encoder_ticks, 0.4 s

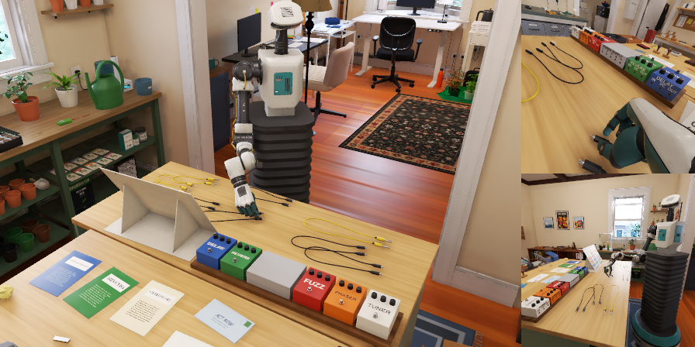R joints 17 2 88 20 -63 10, 562 -175 24, 7 40 -91, 100 -7 4, 2, tips 16 34 123, 16 58 124, 7 44 72, -10 40 63, -21 39 57. Torso joints 430. Base. Camera 2079 -318 1051, -87 9 -48, 10 99 0
2246,2076,3047,2278,1329,2158,2,16,34,123,16,58,124,7,44,72,-10,40,63,-21,39,57,430,0,0,2048

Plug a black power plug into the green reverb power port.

2269,2000,3047,2070,1275,2142,13,15,27,124,15,66,125,7,44,73,-10,40,65,-21,39,59,430,0,0,2048
